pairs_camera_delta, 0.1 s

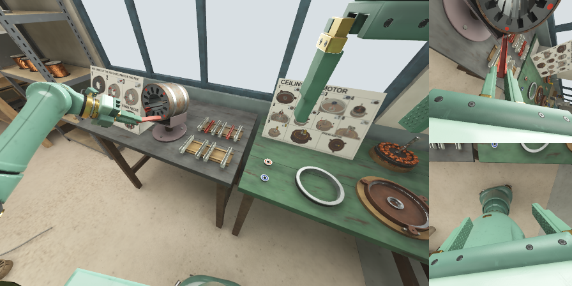R 167 -33 166, 0 71 70, 99 11 -11, 110. L -294 -85 539, 61 16 77, 75 -44 -50, 15. Base. Camera 530, 0 -71 -70

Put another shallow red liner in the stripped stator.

R: position x=+0 y=+0 z=+0 | L: position x=-2 y=-4 z=-1 rotation rx=+4.7 ry=-2.5 rz=-3.1 grip=-15 | base forward=+0 left=+0 turn_left=+0.0
